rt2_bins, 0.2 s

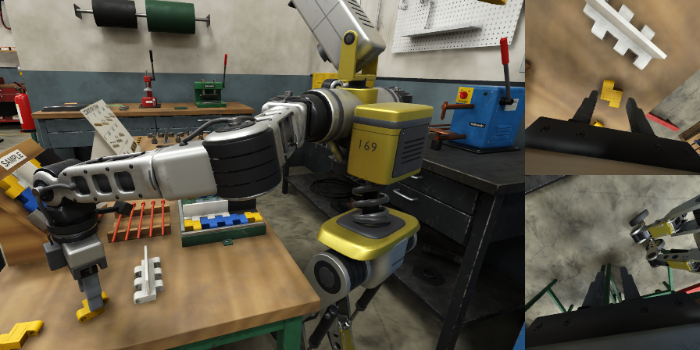R 291 -215 152, 0 0 -100, -91 41 0, 28. L 93 634 39, 0 0 -100, -99 -10 0, 51. Base. Camera -410 651 412, 74 -58 -34, -61 -79 2

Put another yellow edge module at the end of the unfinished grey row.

0 128 128 128 128 128 128 191 128 128 124 128 128 128 138 128 128 128
